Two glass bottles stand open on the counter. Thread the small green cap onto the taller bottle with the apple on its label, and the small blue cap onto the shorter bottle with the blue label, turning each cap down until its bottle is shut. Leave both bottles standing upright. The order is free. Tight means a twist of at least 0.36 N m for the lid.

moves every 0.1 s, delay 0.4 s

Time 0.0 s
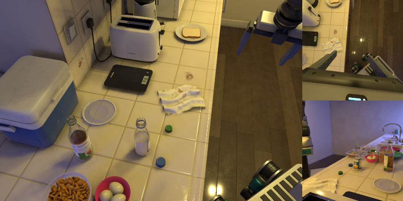C548 R585627412502594533595508469128e635555317

hold
R494504495501499500500
R484511487502497500500
R472519478504495500500
R462525470506493500486
R457529466507492500500
R453532463508491500487
R452534462508491500500
R452534462508491499487
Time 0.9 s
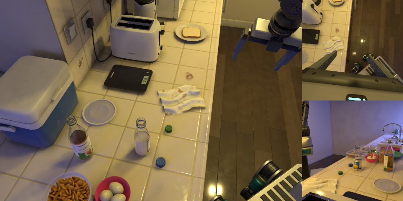C548 R580631408501593536596509473119e635555316

R452534462507491499500
R452534462507491499487
R452535462507491499500
R453536462508491499488
R453536462508491499500
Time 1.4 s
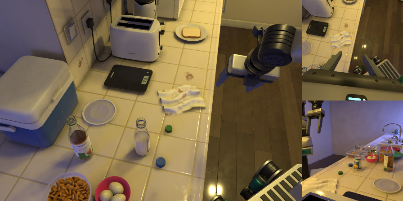C548 R561644393497588546598511486088e634555314

R453537463508491499496e458511532
R453537463508491499500e451515533
R453538464508492499500
R454538464509492499500
R455540464509492498500
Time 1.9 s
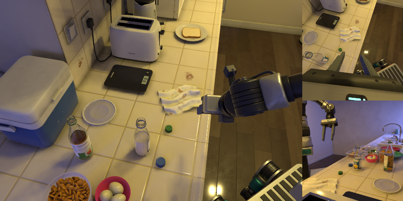C548 R542658377493583555600509499059e624556323

R457541465509492498500
R459542467508492498500
R465541472508493498500
R471539477507494498500e451536495
R479534483506495499500e461531495
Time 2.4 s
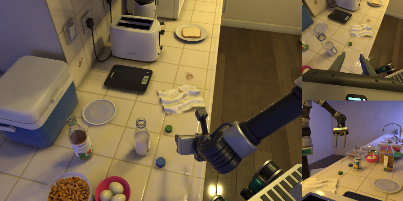C548 R523674362488576564599505511059e601565334

R485528489505496499500
R491519493
hold
R499504499500499500500
hold
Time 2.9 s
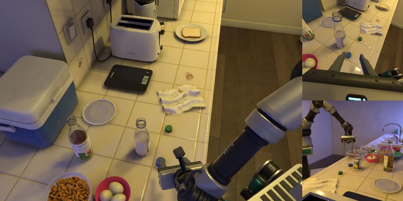C548 R510690352485569570598501520059e578579333

R500501500
hold
R499502502
R496510508
R493519516
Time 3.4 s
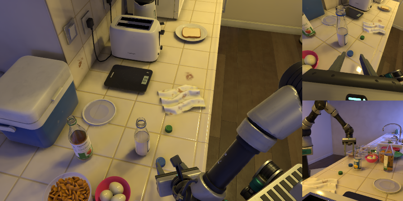C548 R509694351484568571598500522059e573583332

R490528523
R488532526
R489533525
R491530521e487522512
R494523516
R497516511
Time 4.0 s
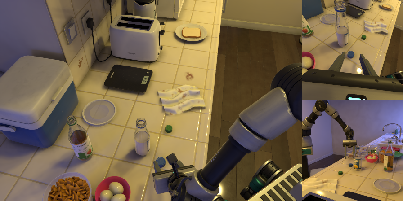C548 R506700356484568571598500522059e571587334

R498509506
hold
hold
R500501500500500500460
R500500500500500500460
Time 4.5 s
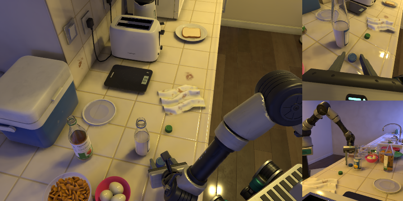C548 R503710363484568571598500522059e565595338

R500500500500500500460
R500500500500500500463
hold
hold
hold
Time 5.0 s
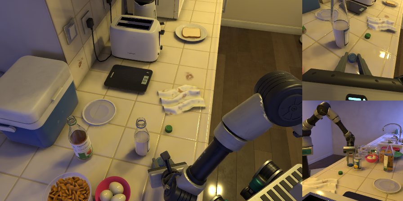C548 R503711364484568571598500522037e565595338

hold
R501486498500498500500
R502471496500497500500
R501453496500495500500
R499443498500494500500e533462500
R495436502500493500500e537461501
R493434504500493500500e539463500
R490433507500492500500e538466498
R487433509500493500500e536471498
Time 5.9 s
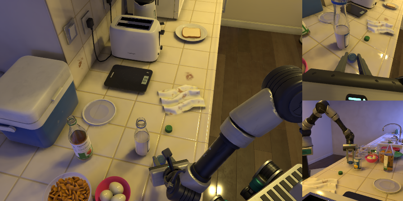C548 R503704363482568571597500525037e569590337

R485433512500494500500e532476498
R483435514500496500500e526482498
R481438517e519488500
R479444519
R477456522
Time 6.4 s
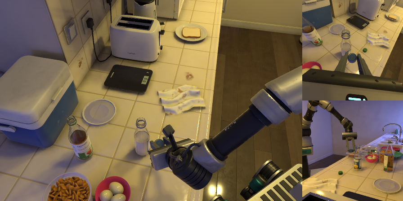C548 R500677364474568568594500535037e585575337

R475468523
R477483522
R481493519
R488499512
R494500506
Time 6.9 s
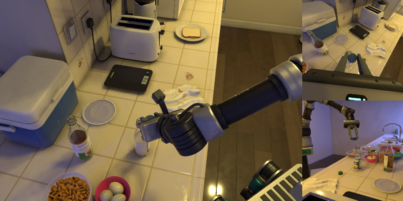C548 R492653371472569567592500538037e592570338

R498500502501499500500
hold
R500500500
hold
R500505500
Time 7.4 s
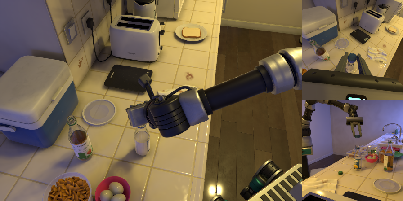C548 R485649378472568567592500538037e588573340

R500513501
R500523501
R500529501
R500530501e492508506
R500527501e492508506
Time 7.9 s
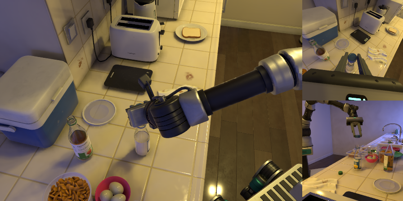C548 R485649378472568568592500539037e588573340

R500522501e494507505
R500517500e495505503
R500513499
R500510499
R500508500
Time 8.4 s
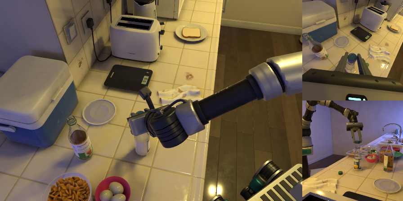C548 R485660378472568568592500539037e585576341

R500507500
R500505500
hold
hold
hold
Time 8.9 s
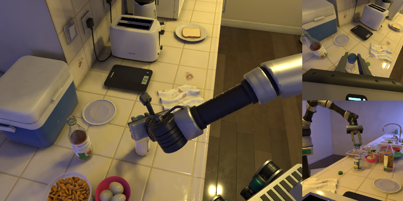C548 R485665378472568568592500539037e583577342

hold
R500500500500500500523
hold
hold
hold
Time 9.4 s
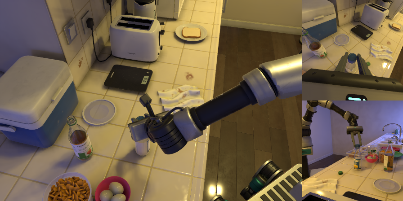C548 R485666378472568568592500539037e583578342

R501498500496500498500
R502493498488500495500
R502487497479499490500
R502483495470497486500
R501485495466495484496e497522537
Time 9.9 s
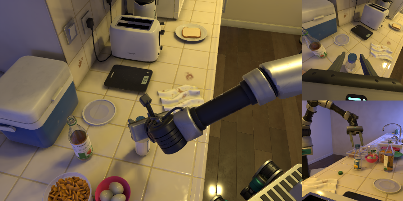C548 R485666378472568567592500539060e583578342

R500489496464494484500
R500495498466493485473
R500500499470493487500
R500504500476493490491
R501507499482494492500
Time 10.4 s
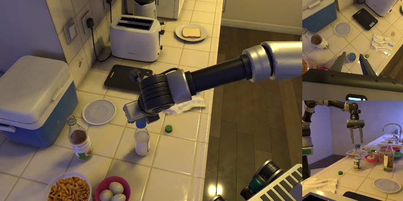C548 R486661377484590540591498542056e584580350

R501507499487495495500
hold
hold
hold
hold
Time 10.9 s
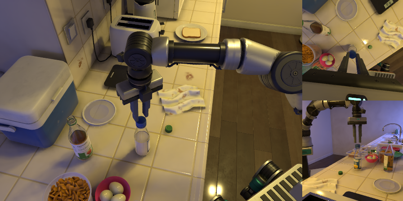C548 R486661376498600504586500551026e575597360

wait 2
R499503500
R498506500500502499500
R498508500500511499500
R499509500500523500500
R500509500500538500500
R501509500500550500500
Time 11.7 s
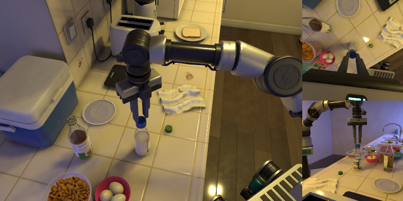C548 R486662376499600500585501552026e572600361

R500512500500557499500
R500514500500560499500
R500517499499561499500
R499520499499561499500
R499522499499561499500
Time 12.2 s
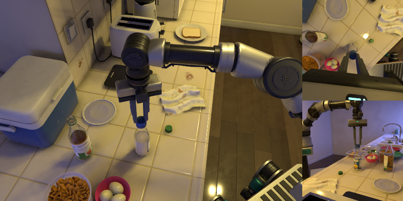C548 R485664376499600500598501519026e572600360

R499523499499561499500
R498524499499561499500
R498524499499561499500
R498525499499561499500
R497525499499561499500
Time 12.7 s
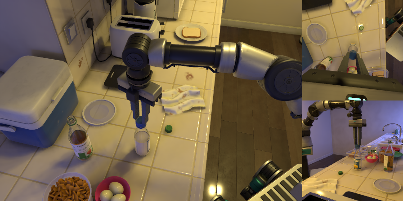C548 R486665377499600500578501438026e571598357

R497526499499561499500
R497526500499561499500
R497525500499561499500
R497525500499562499500
R497526501499562499500
